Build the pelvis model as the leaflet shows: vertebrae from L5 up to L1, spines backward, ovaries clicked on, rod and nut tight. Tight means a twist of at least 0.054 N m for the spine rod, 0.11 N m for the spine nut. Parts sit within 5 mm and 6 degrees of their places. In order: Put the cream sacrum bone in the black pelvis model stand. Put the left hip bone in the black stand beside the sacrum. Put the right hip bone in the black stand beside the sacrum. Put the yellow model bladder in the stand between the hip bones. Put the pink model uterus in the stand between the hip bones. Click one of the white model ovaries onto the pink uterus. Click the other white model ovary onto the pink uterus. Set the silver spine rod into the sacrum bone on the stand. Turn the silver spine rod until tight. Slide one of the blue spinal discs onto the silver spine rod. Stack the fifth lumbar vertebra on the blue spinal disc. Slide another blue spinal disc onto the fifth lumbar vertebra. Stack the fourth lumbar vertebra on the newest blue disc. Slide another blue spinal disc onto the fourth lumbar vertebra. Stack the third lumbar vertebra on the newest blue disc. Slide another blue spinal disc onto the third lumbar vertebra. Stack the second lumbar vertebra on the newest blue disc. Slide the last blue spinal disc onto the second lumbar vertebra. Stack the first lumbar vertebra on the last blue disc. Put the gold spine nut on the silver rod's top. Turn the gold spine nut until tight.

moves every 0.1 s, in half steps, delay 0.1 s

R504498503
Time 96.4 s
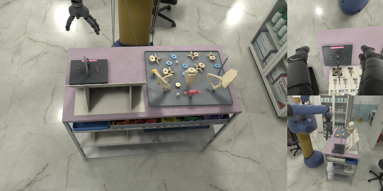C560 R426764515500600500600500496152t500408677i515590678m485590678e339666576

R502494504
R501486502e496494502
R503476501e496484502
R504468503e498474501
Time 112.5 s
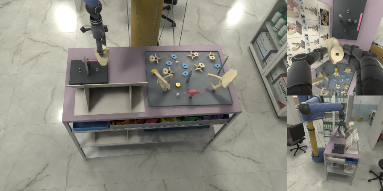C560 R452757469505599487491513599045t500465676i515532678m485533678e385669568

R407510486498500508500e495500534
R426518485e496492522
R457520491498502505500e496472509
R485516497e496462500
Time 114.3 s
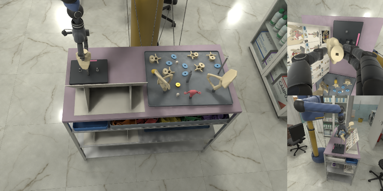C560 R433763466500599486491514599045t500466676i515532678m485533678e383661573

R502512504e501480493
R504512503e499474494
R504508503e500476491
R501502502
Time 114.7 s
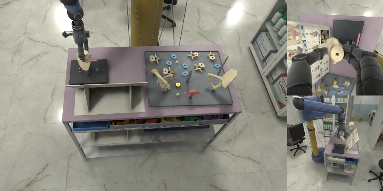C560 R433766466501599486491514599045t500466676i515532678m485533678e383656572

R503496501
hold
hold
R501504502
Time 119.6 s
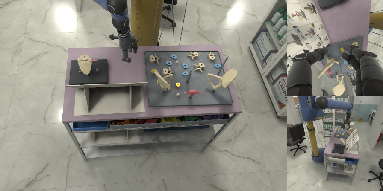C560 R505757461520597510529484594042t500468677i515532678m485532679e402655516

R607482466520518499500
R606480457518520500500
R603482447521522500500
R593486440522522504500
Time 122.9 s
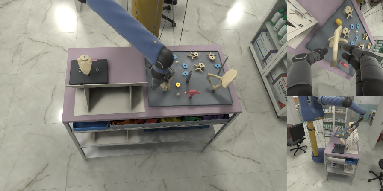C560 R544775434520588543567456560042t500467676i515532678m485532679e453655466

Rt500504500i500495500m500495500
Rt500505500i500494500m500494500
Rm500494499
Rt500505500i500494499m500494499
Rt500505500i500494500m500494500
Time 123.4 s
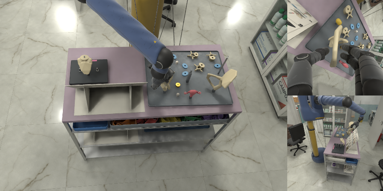C560 R544775434520588543567456560032t500472676i515526678m485526678e453655466

Rt500505500
Rt500505500i500495500m500495500
Rt500505500i500495500m500495500
Rt500505500i500494500m500495500
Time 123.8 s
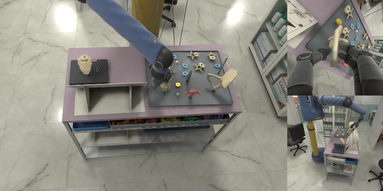C560 R544775434520588543567456560020t500478676i515520678m485520678e453655466

Rt500505500i500495500m500495500
Rt500505500i500495500m500495500
Rt500502500i500494500m500494500
Ri500499499m500498499
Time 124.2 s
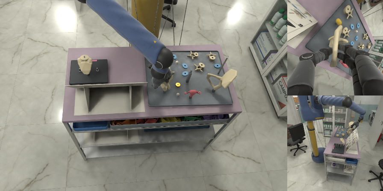C560 R544774434520588543567456560010t500482677i515514679m485515679e453655466

Rt500509496i500494497m500493497
Rt500517492i500489494m500488494
Rt500522490i500484493m500484493
hold
Rt500520491
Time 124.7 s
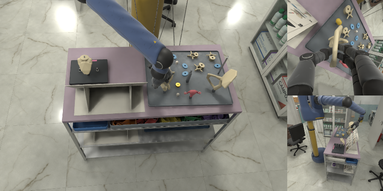C560 R545775434520588543567456560007t500484676i515513677m485514678e453655466

R503488505499500503500
R505478504
R506468503499500503500
R505462504500500504500
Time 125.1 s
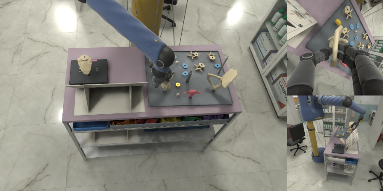C560 R545772434519588543567457560007t500484676i515513677m485514678e453655466

R505460504
R504466503
R502480504
R500490504
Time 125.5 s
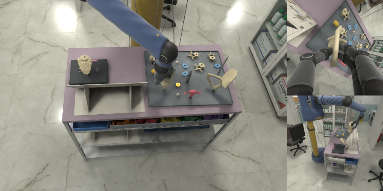C560 R546765434517589543568458560007t500484676i515514678m485514678e452653466

hold
hold
R499494514501500497500
R494490531500500496500
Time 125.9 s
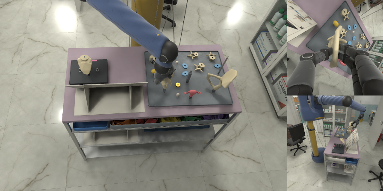C560 R546765435518588543568457560007t500484676i515514678m485514678e451653467

R478490552499500494500
R463490572500502491500
R445484584500502491500
R433478583500500491500
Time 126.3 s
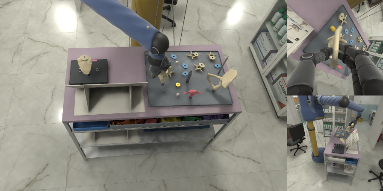C560 R538763448523588542566455560007t500484676i515514678m485514678e436655477

R424476579501500493500
R419472573501500493500
R414472564502500495500
R416474556503500496500e434520585
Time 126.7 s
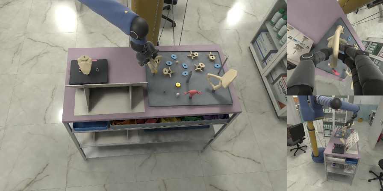C560 R521758463527587541564452560007t500484676i515514678m485514678e416658496

R429478542504500498500e452520568
R446480531504500498500
R458480522e477494537
R456482523502500499500e474484536
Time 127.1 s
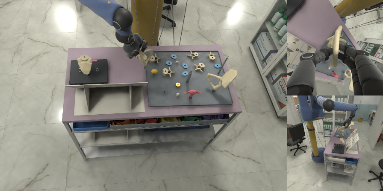C560 R509755470529586542563450559007t500484676i515514678m485514678e408660507

R452478525e473472539
R444478527
R441476525502498499500e476464540
R435476527e475450543
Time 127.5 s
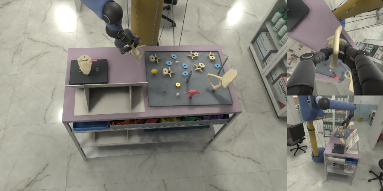C560 R496751474530586542563449559007t500484676i515514678m485514678e400655519

R423470530e473440553
R416466529e477436555
R411466529e480434556
R407462525e488426549
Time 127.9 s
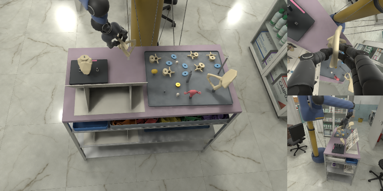C560 R478745480530586542562449559007t500484676i515514678m485514678e395641532

R403462517501498502500e496424539
R402462511e505420527
R400468508504498503500e509424518
R398474504502498504500e514432509
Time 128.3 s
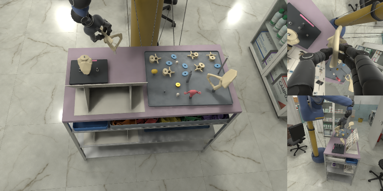C560 R456737482529585543562449559007t500484676i515514678m485514678e394624541

R395478499503498505500e517438498
R398482495503498505500e521444484
R400490487503498505500e525452471
R405500478502496508500e527468456
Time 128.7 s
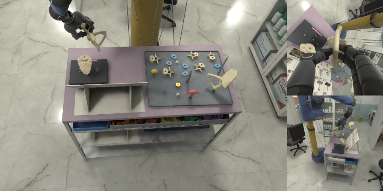C560 R434734480526585545563450559007t500484676i515514678m485514678e398611541

R408518472502496508500e524496442
R414538466502496508500e522516434
R431562464502498508500
R452578464502498508500
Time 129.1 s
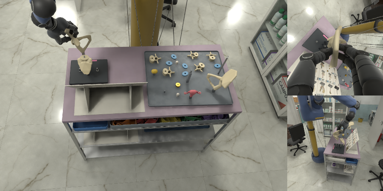C560 R415742473522586547564451560007t500484676i515514678m485514678e402612530

R471586475
R484584483
R493560495e513534457
R498534501e515514465
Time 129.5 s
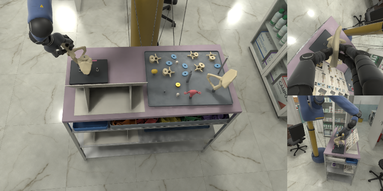C560 R410759468520586548564452560007t500484676i515514678m485514678e405620520

R500514504e512506476
hold
hold
hold
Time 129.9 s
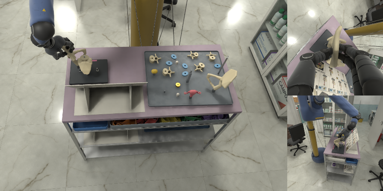C560 R410761468519586547564453560007t500484676i515514678m485514678e406620518

hold
hold
R503496501
hold
hold
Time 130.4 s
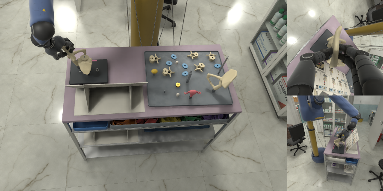C560 R410761468519586547564453560007t500484676i515514678m485514678e406620518

R502498504
R501500502
R501502502503498501500e514516467
R501504502504498500500e521510462
R503504501504500498500e519512463
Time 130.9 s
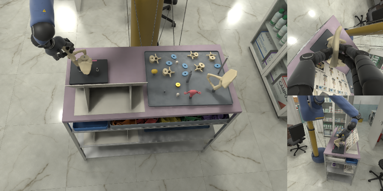C560 R410762468519586548564452560007t500484676i515514678m485514678e408620515

R502500499
hold
hold
hold
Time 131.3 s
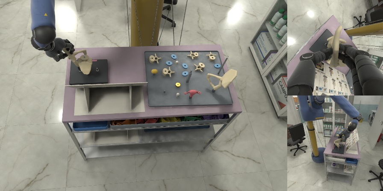C560 R410763467520585549564451559007t500484676i515514678m485514678e408620514

R500496504
hold
R500496504
hold
hold
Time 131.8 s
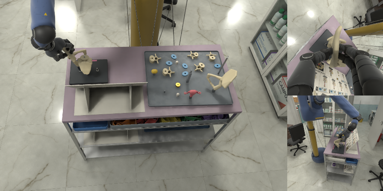C560 R410763467520585549564451559007t500484676i515514678m485514678e408620514

hold
R502500504
R502504504502500499500e514512475
R500506504e516508471
R500506504e514508475
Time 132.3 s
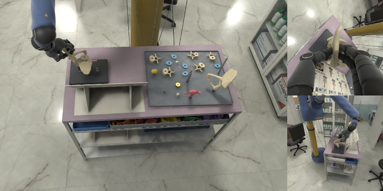C560 R410764468520584550564450559007t500484676i515514678m485514678e410619512

R504502503
hold
hold
hold
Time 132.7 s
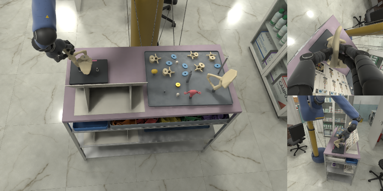C560 R410765468520584550564450559007t500484676i515514678m485514678e410619512

R501506502
R501514502
R502518504
R500516504
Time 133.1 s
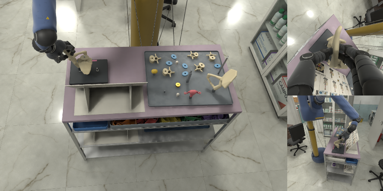C560 R410768468520584550564450559007t500484676i515514678m485514678e411620511

R500508504
hold
hold
R500496504t500514494i500488495m500488495
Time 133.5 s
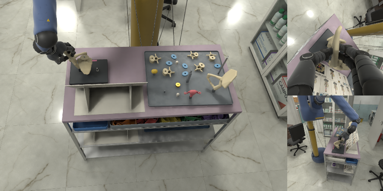C560 R410770468520584550564450559007t500484676i515514678m485514678e411621510

Rt500505498i500496498m500496498
Rt500499500i500501500m500501500
Rt500498500i500502500m500502500
Rt500497500i500503500m500503500
Rt500496500i500504500m500504500
Rt500487500i500512500m500512500
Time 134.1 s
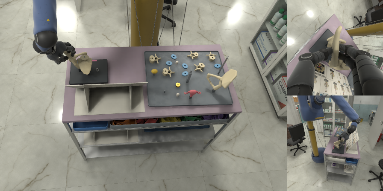C560 R410770468520584550564450559015t500480676i515518678m485518678e411621510

Rt500487500i500513500m500513500
hold
Rt500497500
R501496502
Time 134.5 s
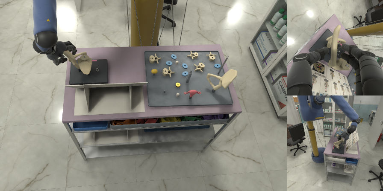C560 R410770468520584550564450559040t500468676i515530678m485530678e411621510

R499486494
R495474487e514504479
R491452475
R490434469
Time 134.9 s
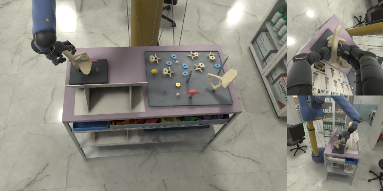C560 R409766465520584550564450559040t500468676i515530678m485531678e412620509

R495436473501502502500e521490475
R503450485502504504500t500499500i500501500m500501500e524484473
R531462499502508504500e523472483
R562470515502512504500e519460497
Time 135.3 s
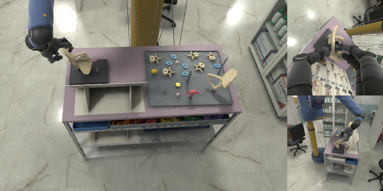C560 R410754460520585549567451557041t500468676i515531678m485531678e416612507

R589480527502514504500e504472512
R604488533502514504500
R606498534503514501500
R605504532503514501500
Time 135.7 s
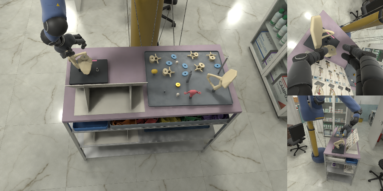C560 R431751466522585549573453549041t500467676i515531678m485531678e414606513

R608506529503512501500
R612504524504512503500
R612504520504514503500
R611504518504514503500
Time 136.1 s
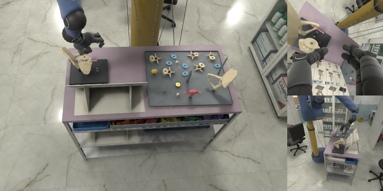C560 R451753471523584549578454542042t500467676i515531678m485531678e412608516

R610504516502512504500
R612504515502512504500
R609506517502512504500
R607508518503512505500e499554473
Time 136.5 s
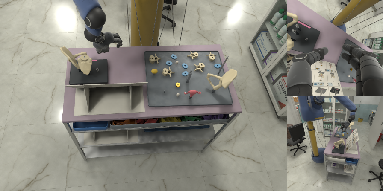C560 R475754474525584548583456534042t500467676i515531678m485531678e410615514

R608508515503512505500e500558470
R610508512503514505500
R610506507502514508500
R608504504502512508500
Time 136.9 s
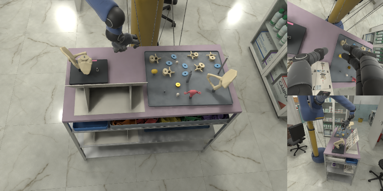C560 R501757476524585547589461524042t500467676i515531678m485531678e412630505

R613502504502512508500
R613500504502512508500
R613498504501512511500
R609498501502514512500
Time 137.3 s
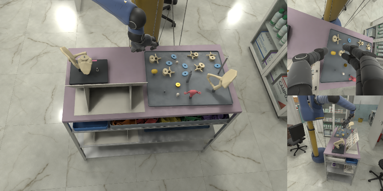C560 R522757477523586546593467516042t500467676i515531678m485531678e417643496

R613498495502514512500
R607498489501512511500
R581498491500508509500e559570453
R550498496499506507500e543528466
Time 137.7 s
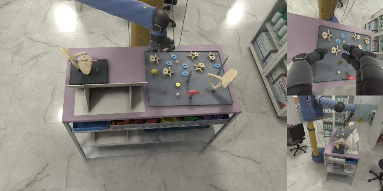C560 R547758475519587545597476506042t500467676i515531678m485531678e433669480

R536496499498504505500e532506474
R532496501500504504500e527504479
R534496500500504504500e529502478
R537498496500504504500e531500477
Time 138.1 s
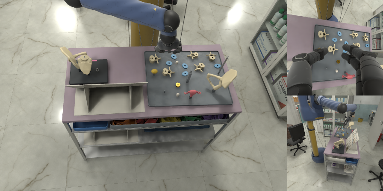C560 R555757474517588544598480503042t500467676i515531678m485531678e441670475

R544496493498506505500e536500474
R551494493499506507500e545496469
R553494493499506507500e550494467
R554494492499506507500e556492464
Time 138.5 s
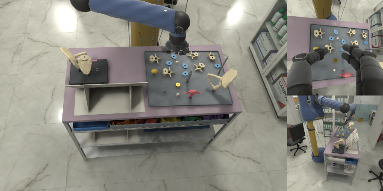C560 R565757472515589544599484499042t500467676i515531678m485531678e451669468

R564494489498508510500e565492461
R577494482498510513500e586482452
R588494478499512514500e602474448
R601490473498514517500e616470450
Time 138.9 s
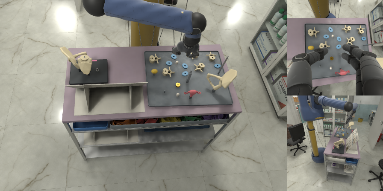C560 R581757468510590543599493492042t500467676i515531678m485531678e469666458

R606490473498514517500e626458451
R603494473497514520500e636442457
R599494468495514521500e638432465
R599488468494516519500e638422474
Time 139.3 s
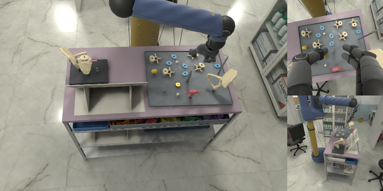C560 R600756462502591541598506482042t500467676i515531678m485531678e491658451

R595488466494516519500e646422486
R598482462492514520500e653434494
R592494465492514520500e648472501
R586494466492514520500e640490507
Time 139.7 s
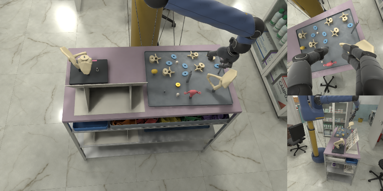C560 R623754452491592538593521470042t500467676i515531678m485531678e530641448

R578496463494512519500e639490515
R573498463492512520500e642480524
R567500469491512518500e644478532
R563502473491512518500e644480541
